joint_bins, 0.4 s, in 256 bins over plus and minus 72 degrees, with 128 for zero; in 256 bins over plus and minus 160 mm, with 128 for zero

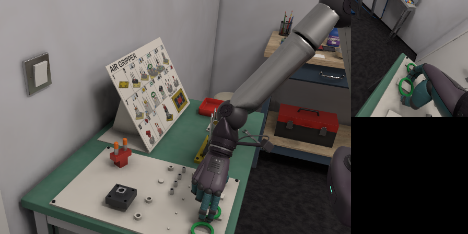R joints -3 32 21 110 48 31 -113, 440 249 19, 9 0 -100, 0 100 0, 46, tips 16 15 124, 24 77 125, 6 76 125, -10 43 56, -22 42 51. Torso joints 634. Base. Camera 344 881 588, 27 -85 -46, -94 -33 6

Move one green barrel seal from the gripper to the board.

128 128 128 128 128 128 128 127 127 117 129 129 134 128 128 133 129 128 128 128 128 128 128 128 128 128 128
